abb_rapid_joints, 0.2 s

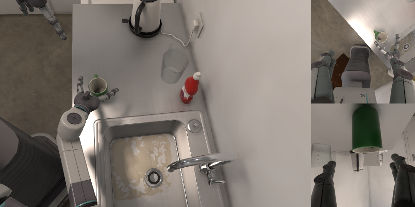R joints 19 79 -50 140 -5 -38 -16, 506 -214 130, 82 35 -46, -39 92 0, 126, tips 0 -75 146, 12 74 147, -12 74 147. L joints 113 6 -76 64 -79 112 -28, 487 -56 390, 0 0 -100, 0 -100 0, 126, tips 0 75 145, 12 -74 147, -12 -74 147. Torso joints 306. Camera 258 -578 945, 38 15 -91, 59 -80 12
T_ROB_R: MoveAbsJ [18.8,78.9,-49.7,139.9,-5.4,-37.8,-15.6], vmax, fine, tool0;
T_ROB_R: g_MoveTo 126.1;
T_ROB_R: Set_thumb [0.0,-75.0,145.9];
T_ROB_R: Set_index [11.5,73.9,146.7];
T_ROB_R: Set_middle [-11.5,73.6,146.9];
T_ROB_L: MoveAbsJ [112.9,6.2,-76.1,63.9,-79.3,112.1,-27.9], vmax, fine, tool0;
T_ROB_L: g_MoveTo 126.1;
T_ROB_L: Set_thumb [0.0,75.2,145.4];
T_ROB_L: Set_index [11.5,-74.1,146.5];
T_ROB_L: Set_middle [-11.5,-74.1,146.5];
Set_torso [306.1];

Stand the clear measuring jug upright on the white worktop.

T_ROB_R: MoveAbsJ [25.2,76.5,-48.3,138.1,3.9,-44.5,-19.1], vmax, fine, tool0;
T_ROB_R: Set_thumb [0.0,-75.8,145.5];
T_ROB_R: Set_index [11.5,73.8,146.8];
T_ROB_R: Set_middle [-11.5,74.3,147.1];
T_ROB_L: MoveAbsJ [112.9,6.2,-76.2,63.8,-79.4,112.1,-28.0], vmax, fine, tool0;
